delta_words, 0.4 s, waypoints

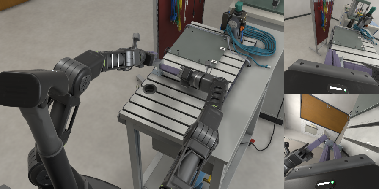R 54 1075 1135, -79 13 59, 43 81 40, 15. L 7 1042 1185, 42 57 71, 86 0 -51, 3. Camera 1126, -3 74 67, 100 4 0

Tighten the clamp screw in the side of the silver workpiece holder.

R right 1 ccw 1 close 15 L right 0 tipaway 0 close 3
